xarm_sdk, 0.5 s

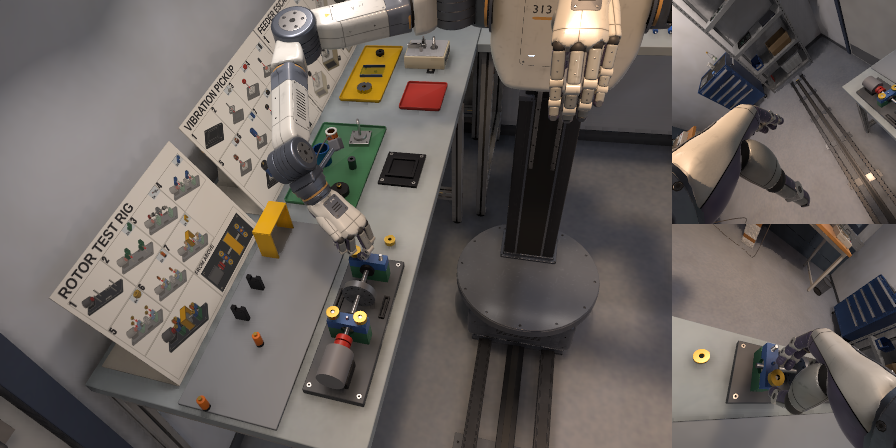R 536 -350 109, 0 -1 -100, 38 92 -1, 32, tips 16 23 124, 24 70 125, 6 71 126, -10 40 66, -22 39 60. L 507 -7 487, 0 0 -100, -100 0 0, 96, tips 15 12 123, 21 -106 124, 4 -106 125, -13 -107 122, -28 -104 102. Base. Camera 1190 -36 948, -61 -32 -73, -30 94 -16
right.set_servo_cartesian([536.1, -350.0, 109.3, -179.7, 0.2, 157.6])
right.set_gripper_position(287)
right.move_thumb(15.5, 23.1, 124.1)
right.move_index(23.6, 70.2, 125.3)
right.move_middle(6.1, 70.8, 125.6)
right.move_ring(-9.8, 40.1, 65.9)
right.move_little(-21.7, 39.0, 59.6)
left.set_servo_cartesian([507.2, -7.1, 487.2, -180.0, 0.0, -90.0])
left.set_gripper_position(850)
left.move_thumb(15.0, 12.0, 123.1)
left.move_index(21.1, -105.7, 124.2)
left.move_middle(4.0, -106.2, 125.3)
left.move_ring(-12.6, -106.9, 121.5)
left.move_little(-28.2, -104.4, 102.2)
base.move(0.0, 0.0, 0.0)

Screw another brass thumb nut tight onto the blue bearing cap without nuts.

right.set_servo_cartesian([536.4, -348.8, 106.1, -179.9, 0.0, 221.6])
right.set_gripper_position(289)
right.move_thumb(16.0, 22.5, 124.1)
right.move_index(24.2, 70.5, 125.3)
right.move_middle(6.1, 71.5, 125.7)
right.move_ring(-9.9, 40.0, 65.9)
right.move_little(-21.4, 39.1, 59.2)
left.set_servo_cartesian([507.7, -6.9, 486.9, -180.0, 0.0, -90.0])
base.move(0.2, 0.0, 0.0)
